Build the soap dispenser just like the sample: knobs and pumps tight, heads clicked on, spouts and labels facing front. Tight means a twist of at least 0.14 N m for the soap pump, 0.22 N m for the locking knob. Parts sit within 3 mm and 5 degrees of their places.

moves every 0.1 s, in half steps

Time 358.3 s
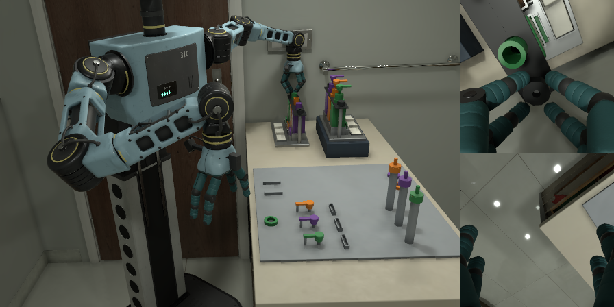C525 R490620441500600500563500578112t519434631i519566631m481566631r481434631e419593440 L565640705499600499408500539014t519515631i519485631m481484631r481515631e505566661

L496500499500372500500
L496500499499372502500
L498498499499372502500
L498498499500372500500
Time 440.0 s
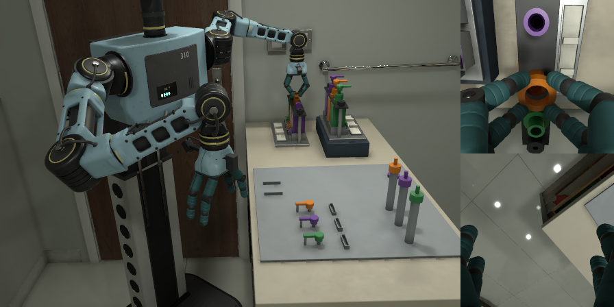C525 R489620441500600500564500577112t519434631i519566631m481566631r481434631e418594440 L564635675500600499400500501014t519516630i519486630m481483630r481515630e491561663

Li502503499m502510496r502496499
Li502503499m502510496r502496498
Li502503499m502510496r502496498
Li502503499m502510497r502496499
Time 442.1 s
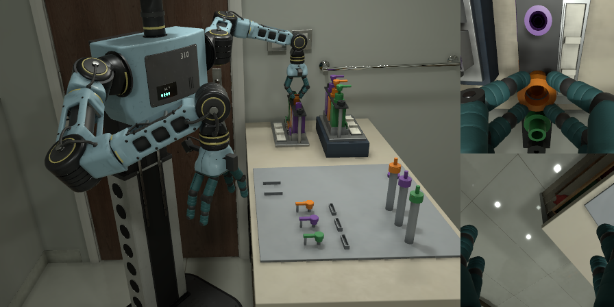C525 R489620441500600500564500577112t519434631i519566631m481566631r481434631e418594440 L565636675500600500400500501014t519516630i519486630m481483631r481515630e491561663

Li502503499m502510496r502496499
L498500499i502503499m502510496r502496499
L498502499i502503499m502510496r502496499
L498502499i502503499m502510496r502496498
L498502499i502503499m502510496r502496498
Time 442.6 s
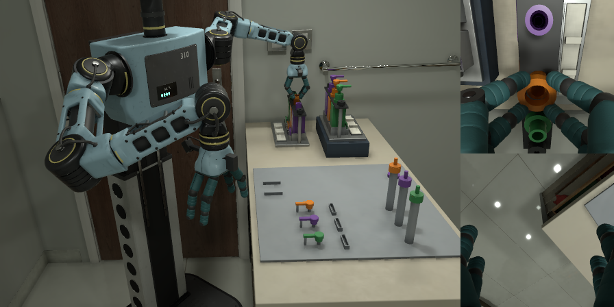C525 R489620441500600500564500577112t519434631i519566631m481566631r481434631e418594440 L565637675500600500400500501014t519516630i519486630m481483630r481515630e492562663

Li502503499m502510496r502496498
L496502500i502503499m502510496r502496499
L496504500i502503499m502510496r502496499
L497498501i502503499m502510496r502497499
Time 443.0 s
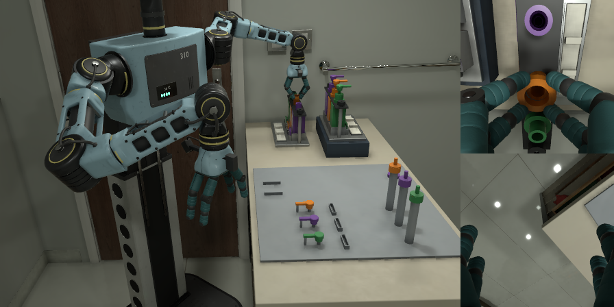C525 R489620441500600500564500577112t519434631i519566631m481566631r481434631e418594440 L565637675500600500400500501014t519516630i519486630m481483630r481514630e492562663

Li502503499m502510496r502497499
Li502503499m502510496r502497499
Li502503499m502510496r502496499
Li502503499m502510497r502496499
Li502503499m502510497r502496499
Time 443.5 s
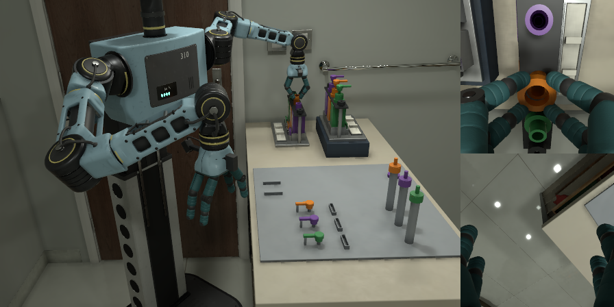C525 R489620441500600500564500577112t519434631i519566631m481566631r481434631e418594440 L565637675500600500400500501014t519516630i519486630m481483630r481515630e492562663

Li502503499m502510497r502496499
L496498499i502503499m502510496r502497499
Li502503499m502510496r502497499
Li502503499m502510496r502497499
Li502503499m502510496r502496499
Li502503499m502510496r502496499
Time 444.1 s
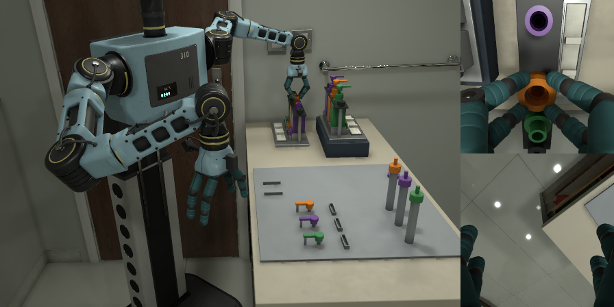C525 R489620441500600500564500577112t519434631i519566631m481566631r481434631e418594440 L565637675500600500400500501014t519516630i519486630m481483630r481515630e492562663

L498500499i502503499m502510496r502496499
Li502503499m502510497r502496499
L496502500i502503499m502510497r502496499
L496502500i502503499m502510497r502496499
L496502500i502503499m502510496r502496499
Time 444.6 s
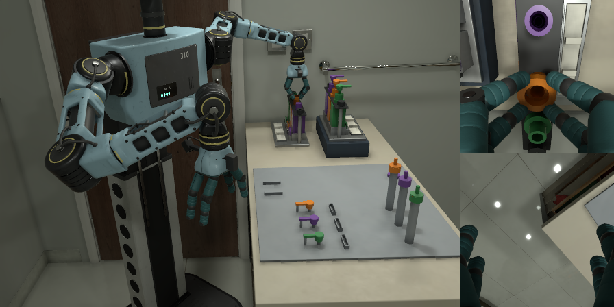C525 R489620441500600500564500577112t519434631i519566631m481566631r481434631e418594440 L565637675500600500400500501014t519516630i519486630m481483630r481515630e492562663

Li502503499m502510496r502497499
L498502499i502503499m502510496r502497499
L498506499i502503499m502510496r502496499
L498508499i502503499m502510497r502496499
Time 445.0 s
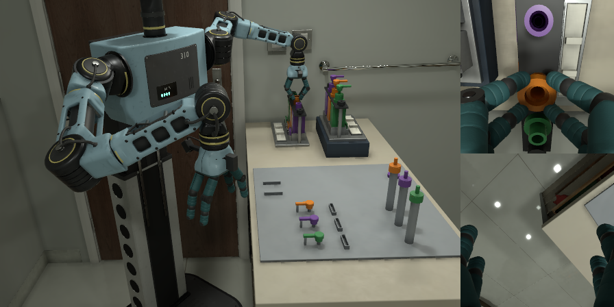C525 R489620441500600500564500577112t519434631i519566631m481566631r481434631e418594440 L565638675500600500400500501014t519516630i519486630m481483630r481515630e492562663

L496510500i502503499m502510497r502496499
L496512500i502503499m502510497r502496499
L496512499i502503499m502510496r502496499
L496510499i502503499m502510496r502496499
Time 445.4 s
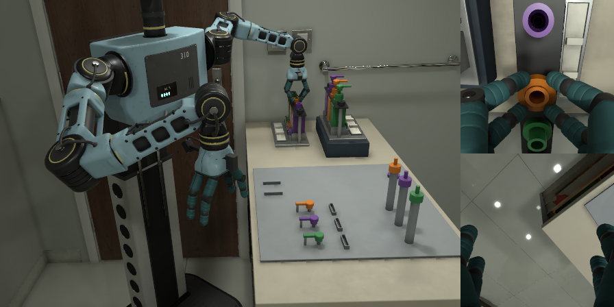C525 R489620441500600500564500577112t519434631i519566631m481566631r481434631e418594440 L565640675500600500400500501014t519516630i519486630m481483630r481515630e492562663

L498510499i502503499m502510496r502496499
L497510501i502503499m502510496r503496498
L497510501i502503499m502510496r503496498
L496510500i502503499m502510496r503496498
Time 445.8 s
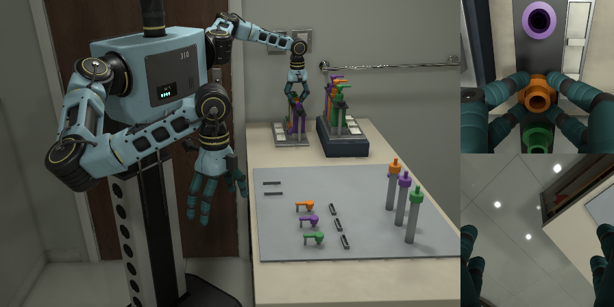C525 R489620441500600500564500577112t519434631i519566631m481566631r481434631e418594440 L565642675500600500400500501014t519516630i519486630m481483630r481515630e493563663

L496508499i502503499m502510496r503497499
L496506499i502503499m502510496r503497499
Li502503499m502510497r503497499
L497502501i502503499m502510497r503496499
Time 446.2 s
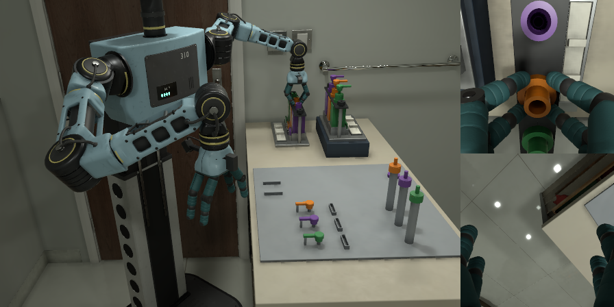C525 R489620441500600500564500577112t519434631i519566631m481566631r481434631e418594440 L565644675500600500400500501014t519516630i519486630m481483630r481515630e493563663

Li502503499m502510497r503496499
Li502503499m502510496r503496499
L497498501i502503499m502510496r503497499
Li502503499m502510496r503497499
